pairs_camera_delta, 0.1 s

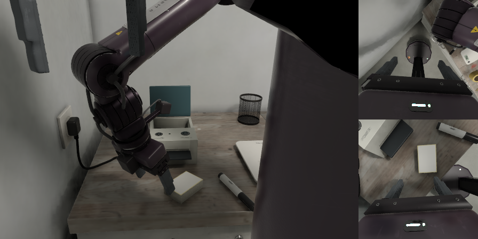R -55 133 598, 24 74 63, 76 26 -60, 82. L -93 -74 295, 0 92 39, 66 -29 69, 110. Camera 411, 0 -92 -39

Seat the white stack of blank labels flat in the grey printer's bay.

R: position x=+29 y=-5 z=+13 rotation rx=+0.0 ry=+0.9 rz=+0.3 | L: position x=+0 y=+0 z=+0 rotation rx=+0.0 ry=+0.0 rz=+0.1
